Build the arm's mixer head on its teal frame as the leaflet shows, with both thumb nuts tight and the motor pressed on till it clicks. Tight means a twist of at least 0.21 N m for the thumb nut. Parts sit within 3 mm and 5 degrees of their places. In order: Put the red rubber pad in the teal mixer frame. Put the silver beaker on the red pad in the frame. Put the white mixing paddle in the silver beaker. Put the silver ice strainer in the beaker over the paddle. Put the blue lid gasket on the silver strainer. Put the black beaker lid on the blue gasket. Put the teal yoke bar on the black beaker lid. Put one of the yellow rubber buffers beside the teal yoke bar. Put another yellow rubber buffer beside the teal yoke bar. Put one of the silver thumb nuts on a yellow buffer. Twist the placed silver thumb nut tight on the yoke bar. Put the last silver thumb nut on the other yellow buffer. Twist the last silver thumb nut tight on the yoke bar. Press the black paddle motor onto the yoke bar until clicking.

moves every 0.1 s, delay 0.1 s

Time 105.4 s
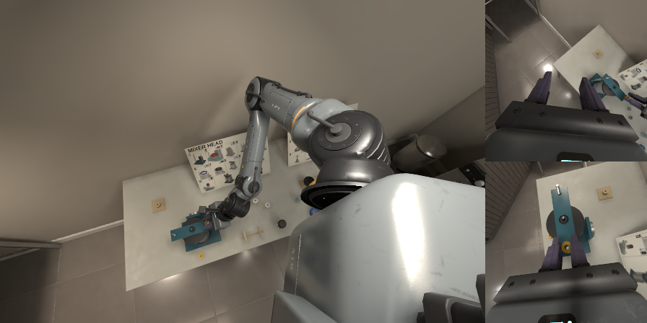C563 R460699277439578483472499596020e514606358 L411637205451581533556500583055e452562110

hold
R500500500
R500497501500500499500
hold
hold
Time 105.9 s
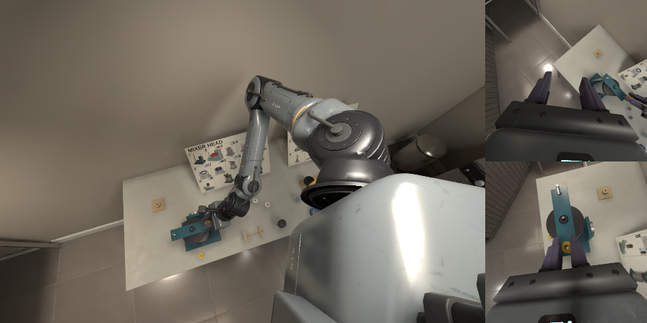C563 R460698278440578483472499596020e514606359 L411637205451581533556500583055e452562110

R500503500
R500506500
hold
R500502500
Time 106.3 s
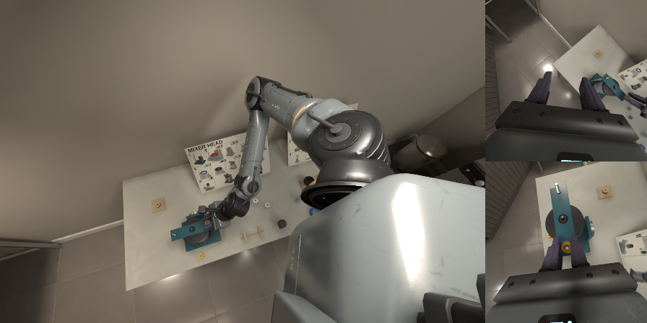C563 R460700278440578483472499596020e514606358 L411637205451581533556500583055e452562110

hold
hold
R500504500
R500509500
R500511500
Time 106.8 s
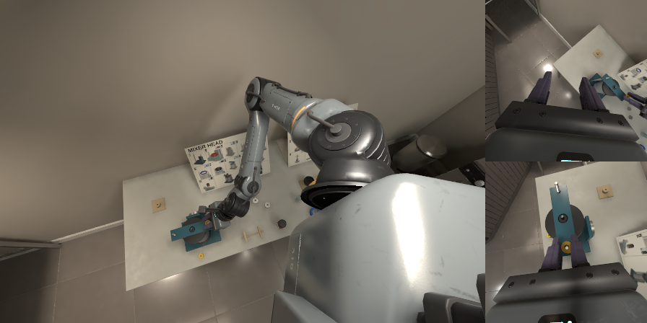C563 R461700278440578483472499596021e514607358 L411637205451581533556500583055e452562110

R500510500500500500497
R500506500
hold
hold
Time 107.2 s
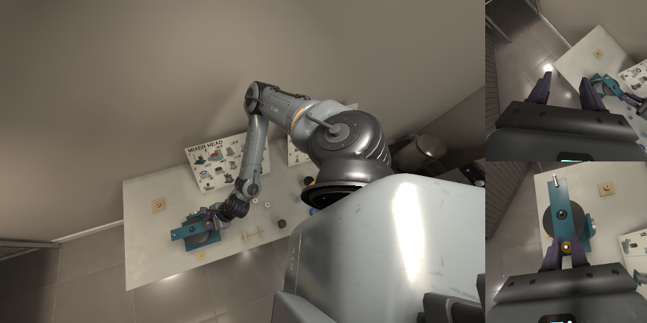C563 R461704278440578483472499596021e514609357 L411637205451581533556500583055e452562110

hold
hold
hold
hold
hold
R500500500500500500513
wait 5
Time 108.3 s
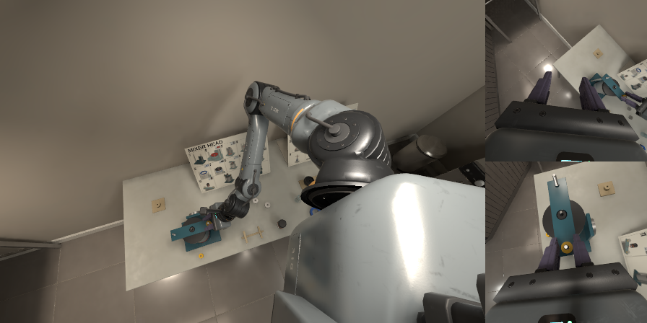C563 R461704278440578483472499596034e514609357 L411637205451581533556500583055e452562110

hold
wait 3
R500483500 L506520509500501500481
R499467503500501500500 L513541517500503501500
R498468523500505499500e512474518 L516549520501504501500e489525513
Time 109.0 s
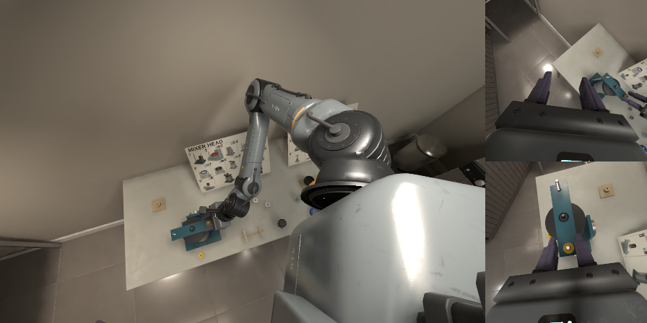C564 R460699277440578483472500596034e514607358 L412643208451581533557501582055e451564111

R497477539500508499500 L515548519501504501500e490526514
R496480547500511499500 L515547520501504501500e491529515
R497480549500514498500 L516547520501503501500e492531516
R496479549500515498500 L516547519501503501500e494532517
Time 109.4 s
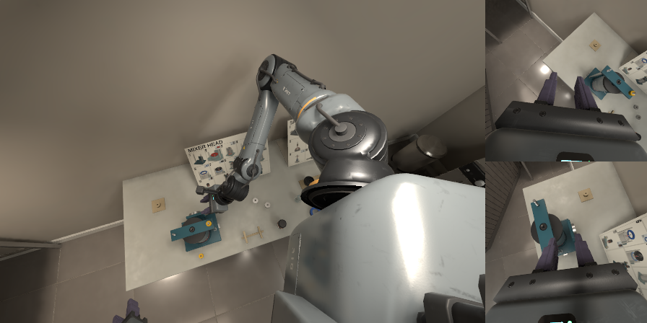C563 R459688295439579491486500599034e522595366 L419664216452580537562500579036e446576118

R495479549500514498500 L516548519501504501500e494530518
R496481548500514498500 L516548519501504501500e495531522
R497484544500513499500 L515547519501504501500e496531525
R499490526500508499500 L515547519501504501500e497531527
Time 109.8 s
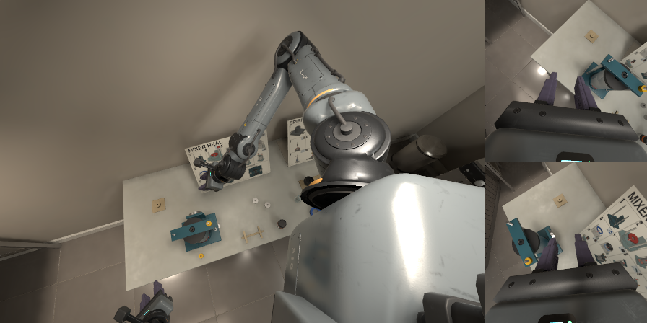C563 R457679316441580504508500600034e534584371 L426685225453579540566500575036e443590127

R500497508 L515547519501504501500e499532529
L515547519501504501500e506536526
L516547520502504501500e512539523
L516547520502504501500
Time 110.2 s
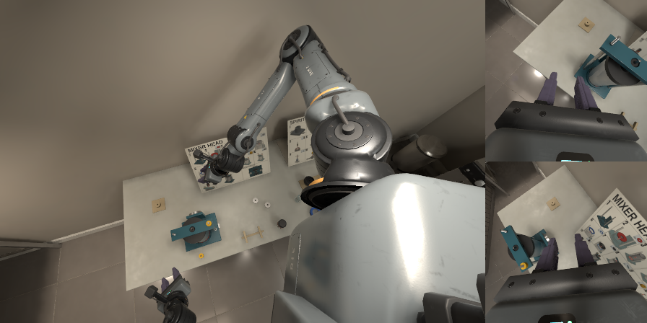C563 R457678320442581507512500599034e538581372 L432706234455578544570500571036e443604139

R500500500 L516547519501504501500
L515546520501504501500e519535528
L516547519501504501500e525537525
L516548517501504501500
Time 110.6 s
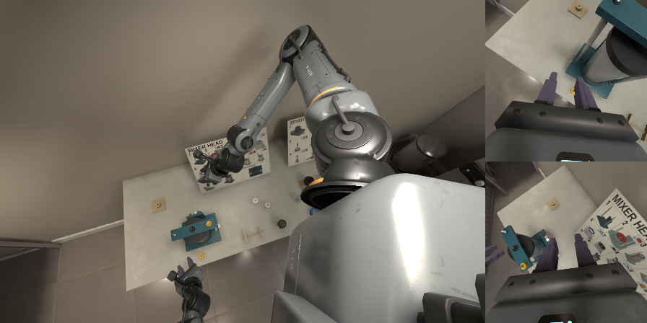C563 R457678321442581507512500599034e538581372 L439727242456576548574500567036e450620151

L515546516501505501500
L511537513501505501500
L508526508501504501500
L504513503e512510507
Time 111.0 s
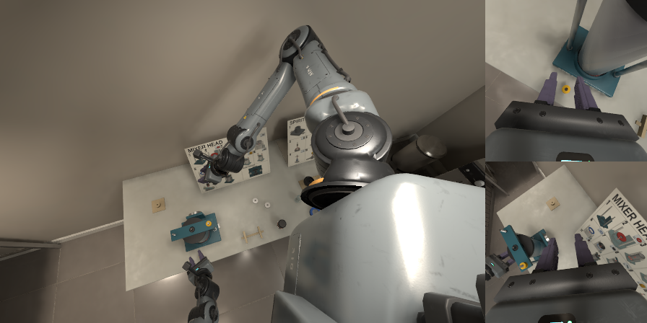C563 R457678321442581507512500599034e538581372 L444745249459575552579500562036e461633164

hold
hold
hold
hold
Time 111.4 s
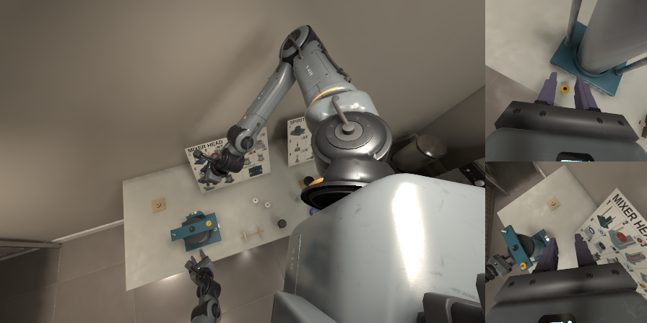C563 R457678321442581507512500599034e538581372 L445747249459574553579500561036e464635166

hold
hold
L502516501
L503530502
L504527502
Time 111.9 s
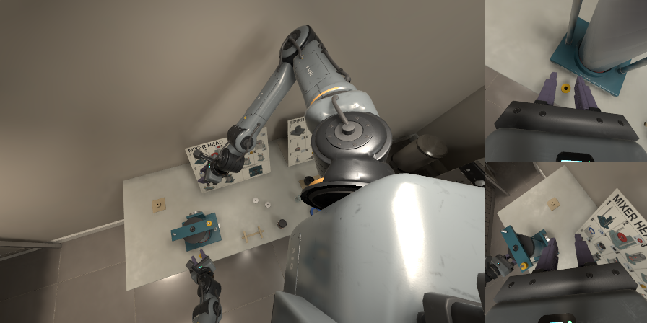C563 R457678320442581507512500599034e538581372 L445752249459574553579500561036e466637168

L501518500
L499509499
L501503500
hold
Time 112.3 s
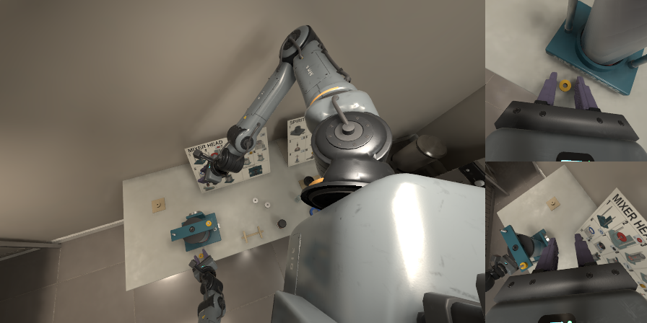C563 R457678321442581507512500599034e538581372 L446759250459574553579500561036e474642174

L500500499500500500483
L500500500
hold
hold
hold
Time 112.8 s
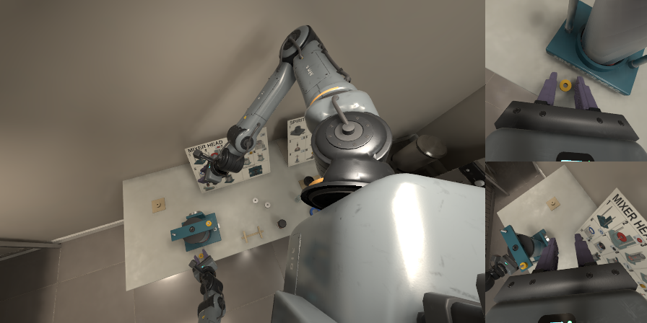C563 R457678321442581507512500599034e538581372 L446759250459574553579500561032e474642174

hold
hold
hold
L500486500
L499471499
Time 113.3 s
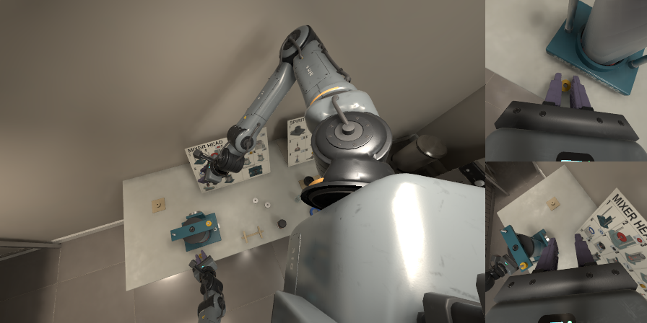C563 R457678321442581507512500599034e538581372 L446758250459574553579500561020e474642174

L490461494
L486457491
L484454493
L484453498
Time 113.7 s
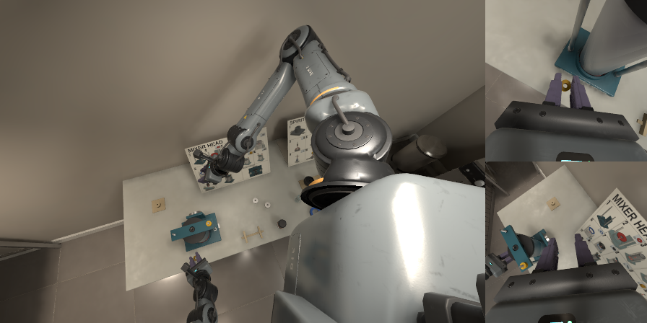C563 R457678320442581507512500599034e538581372 L442741247459574553579500561020e461633162

L485453505
L485454510
L486455516e481477495
L487456519
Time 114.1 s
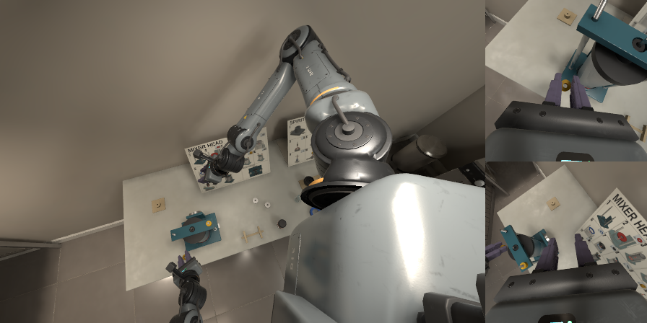C563 R457678320442581507512500599034e538581372 L436720250459574553579500561020e451622153

L487457521
L488458521
L489461524
L489468526500501500500
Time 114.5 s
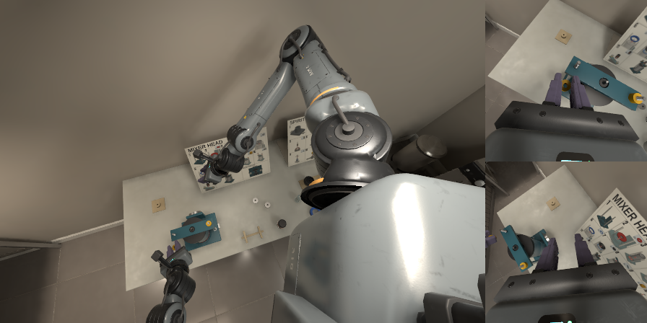C563 R457678321442581507512500599034e538581372 L430701259459574553579500561020e444613153

L492485527
L496501524500501500500
L500505514
L500502504
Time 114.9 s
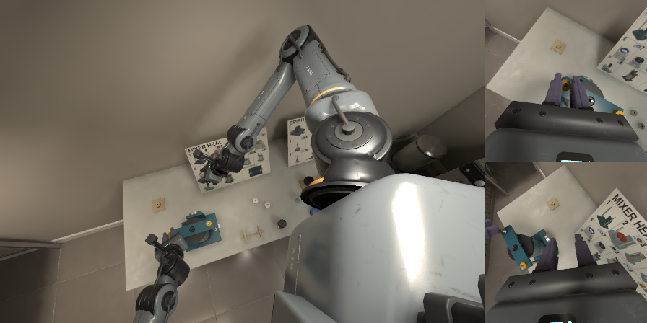C563 R457678321442581507512500599034e538581372 L427696270460574554580500560020e442612160

hold
hold
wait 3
L501503499
L501506499
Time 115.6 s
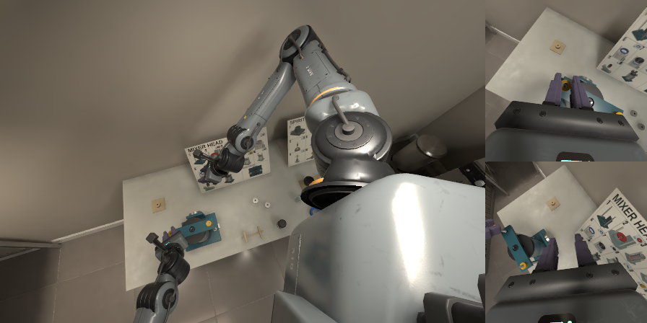C563 R457678321442581507512500599034e538581372 L427696270460574554580500560020e442612161

L501508499
L500508500
L500505501
hold
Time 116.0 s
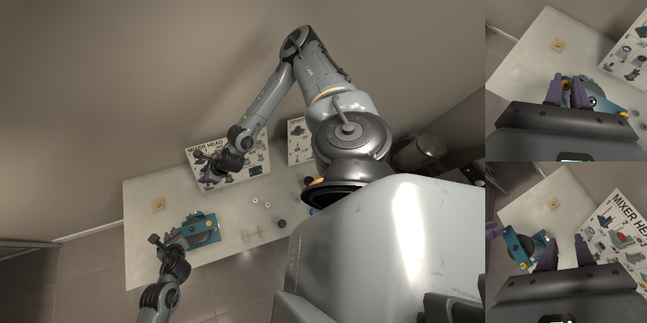C563 R457678320442581507512500599034e538581372 L427699270460574554580500560020e443613162

hold
L500505500
L500510499
L501511499500500499497
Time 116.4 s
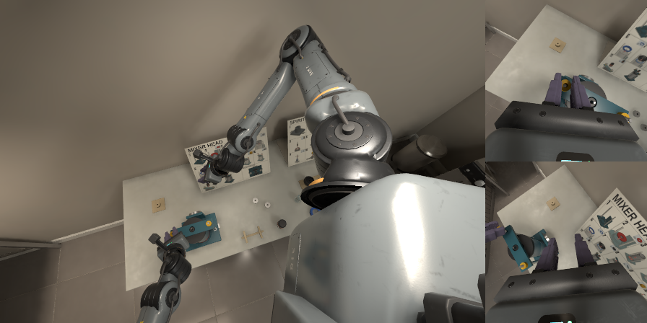C563 R457678320442581507512500599034e538581372 L427700270460574554580500560021e443614162

L500510500
L500507500
hold
hold
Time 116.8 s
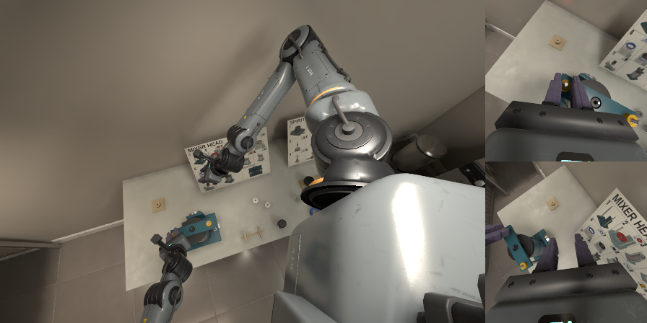C563 R457678321442581507512500599034e538581372 L427704270460574554580500560021e444615164

hold
hold
L500501500500500500513
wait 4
L500500500
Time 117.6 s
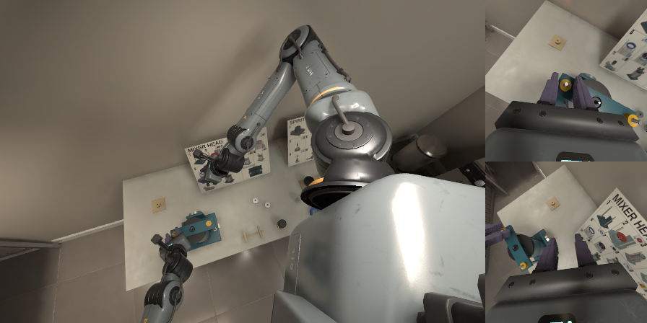C563 R457678320442581507512500599034e538581372 L427705270460574554580500560034e444615164

hold
hold
R518516497499500496514 L500483500
R536532495499501492500 L499468496
R541537494499502491500 L495471478499498499500
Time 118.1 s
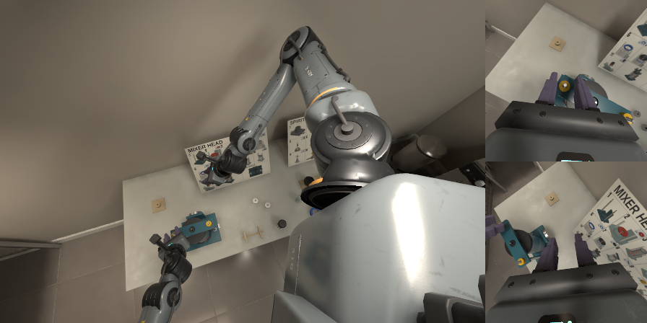C563 R463683320445584507512500599034e538581372 L428699270460574554580500560034e444614162

R541537494498502491500 L491480461499496499500
R542537493498501491500 L490484452499495499500
R543537493499501491500 L489484451499494499500
R542536494499501491500 L488485452499494498500e504480460
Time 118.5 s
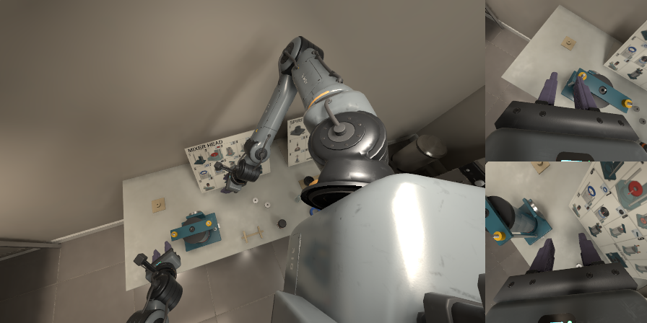C563 R481699317458590506515501599048e538586371 L424690252458576550576500565034e442607147

R542536495498501491500 L487486452498493498500
R541536494498502491500 L487486452498493499500
R541536494499502491500 L487487452498492498500
R541536494498501491500 L485488451498491498500
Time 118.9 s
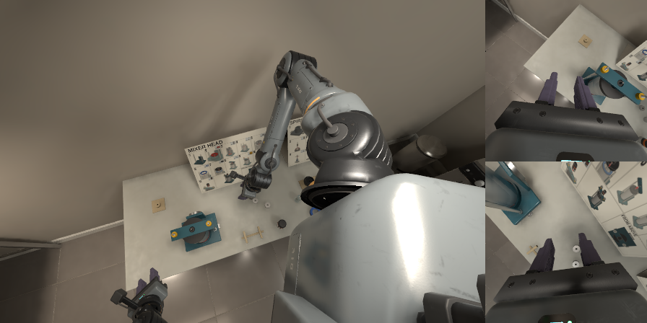C563 R500715315471595504517501598048e537594369 L418684230455578544569500572034e445599129

R541536495498501491500 L484489452498491498500
R540537495499502490500 L485490453498491498500
R538539495498502490500 L487491457498492498500e513482476
R537540496498502490500 L492495473499495499500
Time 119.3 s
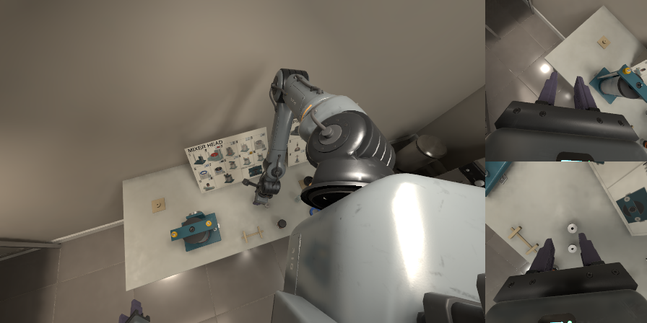C563 R517732312485599502520501598048e534603365 L412679209452580535558500581034e452591115

R535539497498501490500
R528532498499501491500
R519522498499501494500
R510511499
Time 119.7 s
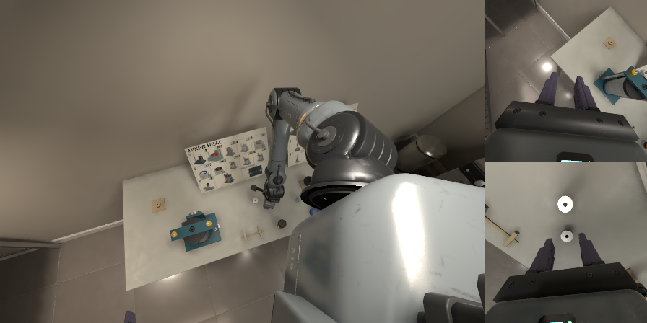C563 R531748311498600500522500598048e532614358 L411678205451581533556500583034e454588111

R503503500500500499500
R500500500
hold
hold
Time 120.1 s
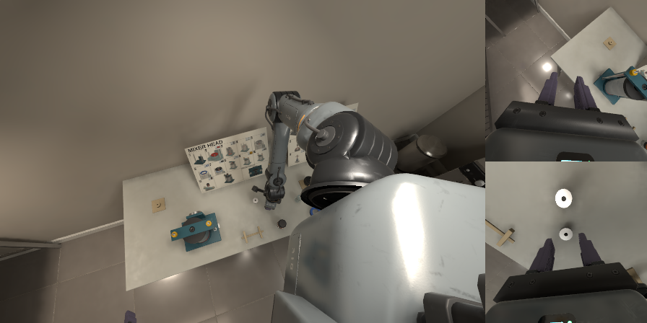C563 R533750310500600500522500598048e531616357 L411678205451581533556500583034e454588111

hold
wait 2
R500515501
R500528501500500499500
R500527498
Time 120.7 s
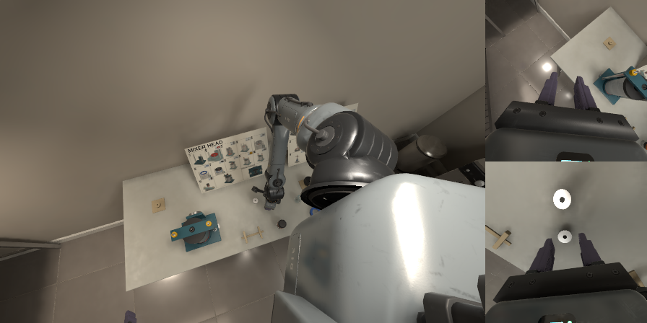C563 R533754311500600500522500598048e531618355 L411678205451581533556500583034e454588111

R499518500
R500509501
hold
hold
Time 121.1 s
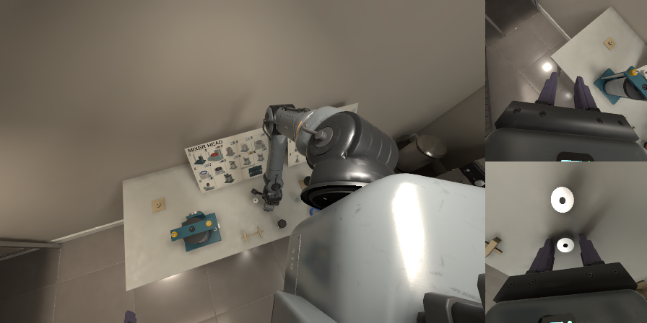C563 R533761311500600500522500598048e530624350 L411678205451581533556500583034e454588111

R500499500500500500460
R500500500500500500460
R500500500500500500460
R500500500500500500460
R500500500500500500470
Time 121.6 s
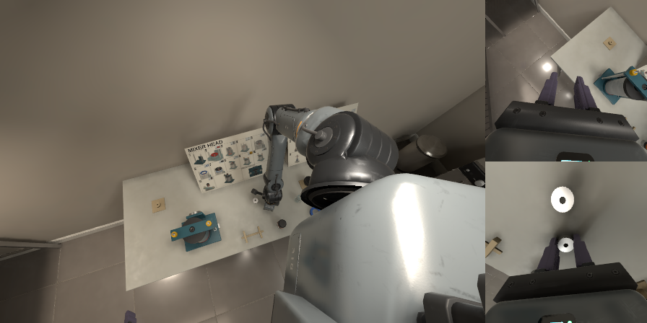C563 R533761311500600500522500598028e530624350 L411678205451581533556500583034e454588111

hold
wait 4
R500485500
R498471499
R485466496
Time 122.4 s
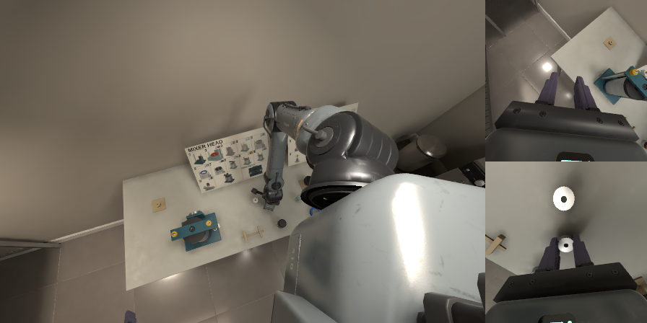C564 R533756310501600500522500598028e530622352 L411678205451581533556500583034e454588112

R471466488
R464466484
R464466484
R465466485
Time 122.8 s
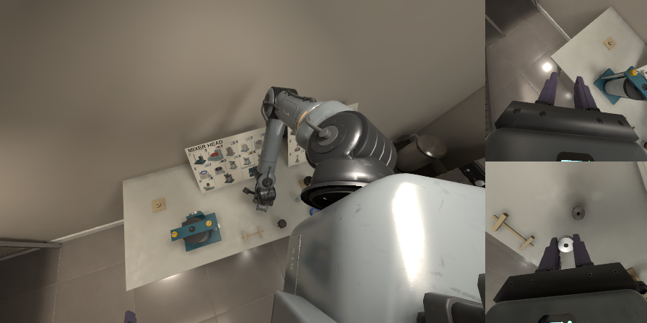C563 R520741305500600500522500598028e528614358 L411678205451581533556500583034e454588111

R465466485e482490502
R464466484
R464467484
R465468484
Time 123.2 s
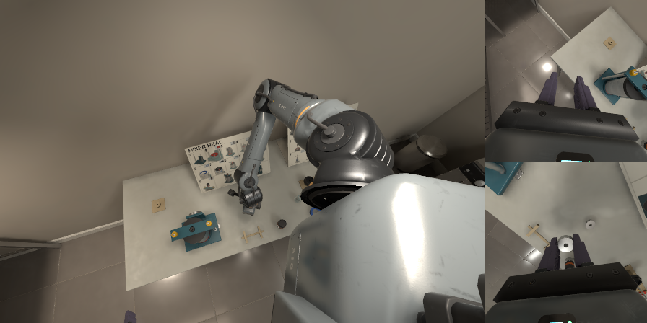C563 R505726298500600500522500598028e521609359 L411678205451581533556500583034e454588111

R464468484
R463468484
R464467483
R464468483
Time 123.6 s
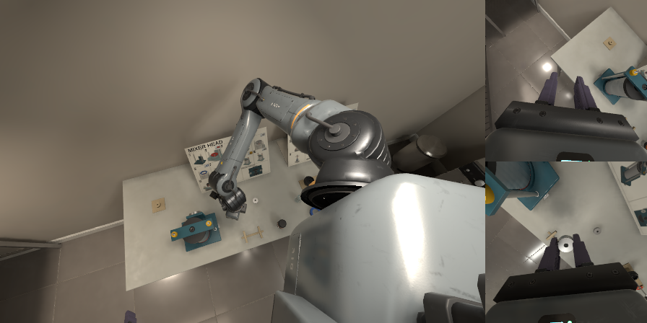C563 R489711291500600500522500598028e511607356 L411678205451581533556500583034e454588111

R464469484e465490485
R463468484e464487484
R463470483e462481483
R468484483e467486481
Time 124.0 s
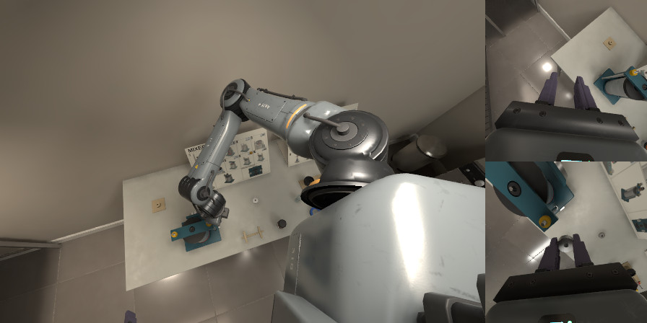C563 R472697284500600500522500598028e496603350 L411678205451581533556500583034e454588111

R473497485e474492481
R486502490e485496488
hold
hold
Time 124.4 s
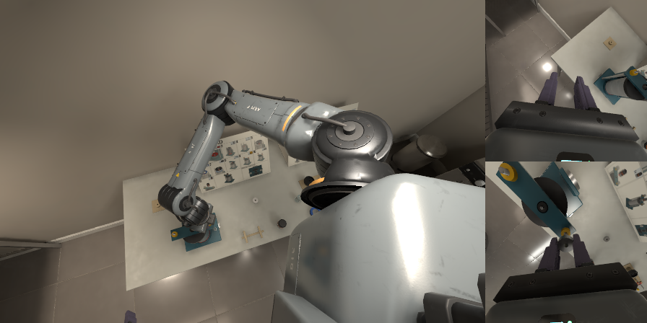C563 R463695279501600500522500598028e485599343 L411678205451581533556500583034e454588112

hold
hold
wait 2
R500509499
R500517498
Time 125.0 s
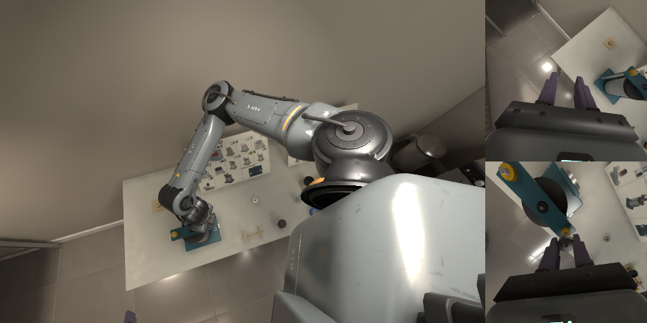C563 R463695279500600500522500598028e485599343 L411678205451581533556500583034e454588111

R500518499
R500514500
R500507500
R500502500
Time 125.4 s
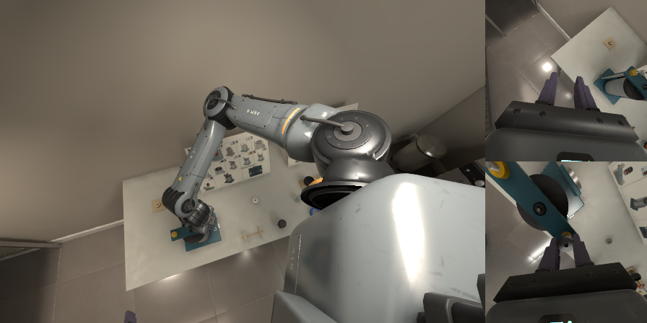C563 R463702278501600500522500598028e486602342 L411678205451581533556500583034e454588111

hold
hold
R500501500500522500500
R500501500500544500500
R500501500500551500500
